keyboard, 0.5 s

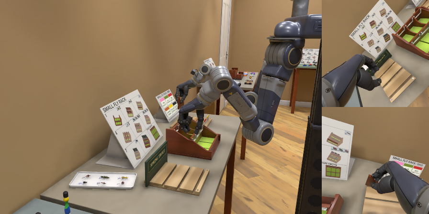R 111 395 1577, -24 94 -25, -82 -5 57, 0, tips 14 38 125, 25 52 126, 6 55 125, -9 41 57, -21 41 52. L 114 357 980, 0 100 0, 81 0 -59, 24, tips 15 -27 124, 23 -66 126, 7 -66 125, -10 -40 66, -22 -39 59. Base. Camera 576, 0 26 96, 100 0 0

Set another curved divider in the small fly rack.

R> d35 r11 s85 e20 x1 middle 0 -1 0 ring -1 2 -2 little 0 1 -1
